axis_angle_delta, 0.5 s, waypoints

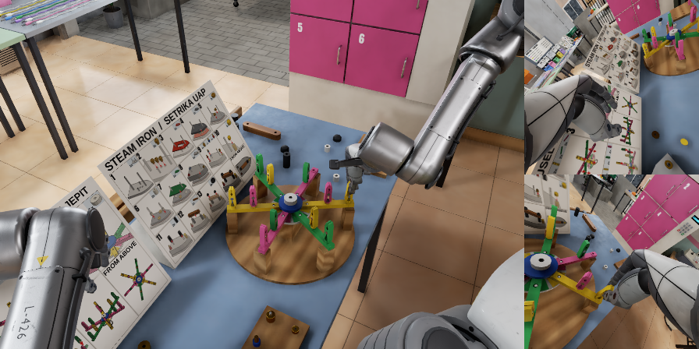R 530 -38 151, 4 -3 -100, 88 -47 5, 0, tips 17 40 134, 18 62 136, 7 49 68, -11 47 60. L 484 533 244, 0 0 -100, -92 40 0, 32, tips 15 -27 134, 25 -75 135, 7 -75 135, -11 -44 71. Base. Camera -8 464 804, 68 -34 -66, -46 -89 -2

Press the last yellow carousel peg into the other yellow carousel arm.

right position: 0.0 0.0 -0.1; gripper: 0.3; thumb: -0.1 -0.5 -0.1; index: -0.1 0.5 0.0; middle: 0.0 -0.1 0.0; ring: 0.0 -0.1 0.0
left position: 0.0 0.0 0.0; rotation: 0.23 -0.97 0.00 0.1; gripper: 3.2; thumb: 0.0 0.1 0.0; index: 0.0 0.1 0.0; middle: 0.0 0.0 0.0; ring: 0.0 0.0 0.0
base: 0.0 0.0 0.0
